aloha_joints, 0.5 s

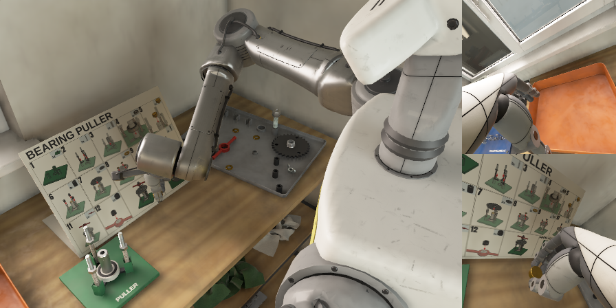R joints 81 47 -99 128 56 -101 156, 550 -164 151, 0 -1 -100, 60 -80 0, 15, tips 16 35 134, 25 67 136, 6 65 135, -11 47 60. L joints 35 63 -12 127 53 -100 51, 596 375 342, 0 0 -100, -99 -11 0, 104, tips 9 10 133, 25 -112 135, 6 -113 135, -11 -113 131. Torso joints 781. Base. Camera 88 408 854, 33 -70 -63, -91 -42 0
[0.605, 1.091, -0.209, 2.213, 0.933, -1.742, 0.895, 1.00, 0.009, 0.010, 0.133, 0.025, -0.112, 0.135, 0.006, -0.113, 0.135, -0.011, -0.113, 0.131, 1.412, 0.816, -1.734, 2.236, 0.985, -1.768, 2.717, 0.15, 0.016, 0.035, 0.134, 0.025, 0.067, 0.136, 0.006, 0.065, 0.135, -0.011, 0.047, 0.060, 0.781, 0.000, 0.000, 0.000]

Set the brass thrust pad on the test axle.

[0.601, 1.090, -0.209, 2.215, 0.931, -1.740, 0.895, 1.00, 0.009, 0.010, 0.133, 0.025, -0.112, 0.135, 0.006, -0.113, 0.135, -0.011, -0.113, 0.131, 1.496, 0.540, -1.635, 2.003, 1.152, -1.827, 2.731, 0.00, 0.016, 0.051, 0.129, 0.024, 0.057, 0.132, 0.006, 0.060, 0.132, -0.011, 0.047, 0.060, 0.782, 0.000, 0.000, 0.000]
